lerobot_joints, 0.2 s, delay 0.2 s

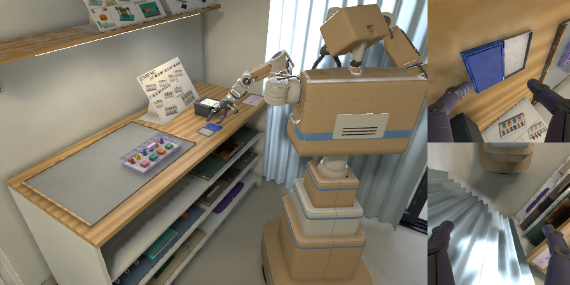R joints 139 -15 -120 57 -85 60 61, 407 -51 1081, 0 0 -100, 0 100 0, 126, tips 0 -74 146, 0 74 147. L joints 101 -20 127 90 19 25 143, 408 525 825, -11 62 -77, -65 54 53, 81, tips 0 50 146, 0 -47 147. Torso joints 434. Base. Camera -1038 550 1600, 84 -1 -54, -3 -100 -2
{"right_j1.pos": 138.9, "right_j2.pos": -14.9, "right_j3.pos": -120.3, "right_j4.pos": 56.9, "right_j5.pos": -85.2, "right_j6.pos": 59.8, "right_j7.pos": 61.3, "right_grip.pos": 100, "right_thumb_x.pos": 0.0, "right_thumb_y.pos": -74.4, "right_thumb_z.pos": 146.1, "right_index_x.pos": 0.0, "right_index_y.pos": 73.7, "right_index_z.pos": 146.7, "left_j1.pos": 100.6, "left_j2.pos": -20.2, "left_j3.pos": 126.7, "left_j4.pos": 89.8, "left_j5.pos": 19.0, "left_j6.pos": 25.0, "left_j7.pos": 142.7, "left_grip.pos": 64, "left_thumb_x.pos": 0.0, "left_thumb_y.pos": 49.9, "left_thumb_z.pos": 145.8, "left_index_x.pos": 0.0, "left_index_y.pos": -47.4, "left_index_z.pos": 146.8, "t1.pos": 434.1, "forward.pos": 0.0, "left.pos": 0.0, "turn_left.pos": 0.0}

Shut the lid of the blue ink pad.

{"right_j1.pos": 138.9, "right_j2.pos": -14.9, "right_j3.pos": -120.2, "right_j4.pos": 56.9, "right_j5.pos": -85.2, "right_j6.pos": 59.7, "right_j7.pos": 61.3, "right_grip.pos": 100, "right_thumb_x.pos": 0.0, "right_thumb_y.pos": -74.4, "right_thumb_z.pos": 146.1, "right_index_x.pos": 0.0, "right_index_y.pos": 73.6, "right_index_z.pos": 146.8, "left_j1.pos": 104.5, "left_j2.pos": -18.9, "left_j3.pos": 126.7, "left_j4.pos": 95.4, "left_j5.pos": 21.7, "left_j6.pos": 18.4, "left_j7.pos": 140.6, "left_grip.pos": 72, "left_thumb_x.pos": 0.0, "left_thumb_y.pos": 53.6, "left_thumb_z.pos": 145.8, "left_index_x.pos": 0.0, "left_index_y.pos": -53.1, "left_index_z.pos": 146.6, "t1.pos": 434.1, "forward.pos": 0.0, "left.pos": 0.0, "turn_left.pos": 0.0}
